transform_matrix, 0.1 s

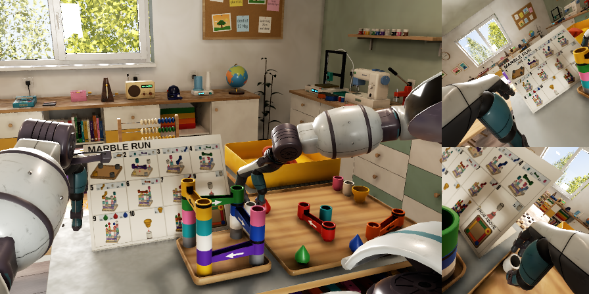R 878 -84 61, 0 0 -100, 98 18 0, 44, tips 21 26 153, 34 90 154, 9 90 154. L 808 445 205, 20 -6 -98, -94 26 -21, 119, tips 22 14 152, 30 -130 154, 6 -130 154. Camera -97 578 604, 83 -47 -29, -49 -87 1
right matrix: -0.177 0.984 -0.003 0.878 0.984 0.177 -0.001 -0.084 -0.001 -0.003 -1.000 0.061; gripper: 0.044; thumb: 0.021 0.026 0.153; index: 0.034 0.090 0.154; middle: 0.009 0.090 0.154
left matrix: -0.264 -0.944 0.199 0.808 -0.964 0.258 -0.057 0.445 0.002 -0.207 -0.978 0.205; gripper: 0.119; thumb: 0.022 0.014 0.152; index: 0.030 -0.130 0.154; middle: 0.006 -0.130 0.154

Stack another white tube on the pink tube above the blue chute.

right matrix: -0.177 0.984 -0.001 0.878 0.984 0.177 -0.002 -0.084 -0.001 -0.001 -1.000 0.048
left matrix: -0.264 -0.944 0.199 0.807 -0.964 0.258 -0.057 0.445 0.003 -0.207 -0.978 0.205
